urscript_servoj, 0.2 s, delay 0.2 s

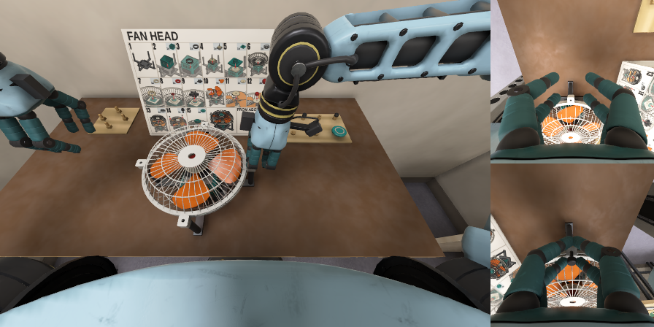R joints 124 32 -102 120 -58 73 83, 332 -27 131, -5 15 -99, -100 2 5, 0, tips 19 -4 130, 19 6 130, -19 12 131, -19 -14 131. L joints 136 83 -104 119 -69 114 39, 344 350 196, 0 0 -100, 100 -3 0, 36, tips 19 26 131, 19 -26 131, -19 -26 131, -19 26 131. Torso joints 578. Base. Head 0 57. Camera 122 1 444, 54 0 -84, 0 -100 0
servoj([2.1645, 0.5655, -1.7878, 2.1027, -1.0165, 1.2811, 1.4543]) # right
rq_move(255) # right
set_thumb([0.019, -0.004, 0.130]) # right
set_index([0.019, 0.006, 0.130]) # right
set_middle([-0.019, 0.012, 0.131]) # right
set_ring([-0.019, -0.014, 0.131]) # right
servoj([2.3661, 1.4541, -1.8147, 2.0856, -1.2030, 1.9933, 0.6741]) # left
rq_move(172) # left
set_thumb([0.019, 0.026, 0.131]) # left
set_index([0.019, -0.026, 0.131]) # left
set_middle([-0.019, -0.026, 0.131]) # left
set_ring([-0.019, 0.026, 0.131]) # left
set_torso([0.578])
set_base([0.000, 0.000, 0.0000])
set_head([0.0010, 0.9996])

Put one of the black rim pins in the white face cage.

servoj([2.1304, 0.7285, -1.8047, 2.2021, -1.0413, 1.1409, 1.3878]) # right
set_thumb([0.019, 0.004, 0.125]) # right
set_index([0.019, -0.008, 0.123]) # right
set_middle([-0.019, -0.004, 0.123]) # right
set_ring([-0.019, 0.002, 0.124]) # right
servoj([2.3658, 1.4535, -1.8150, 2.0860, -1.2039, 1.9936, 0.6743]) # left
set_base([0.000, 0.000, 0.0001])
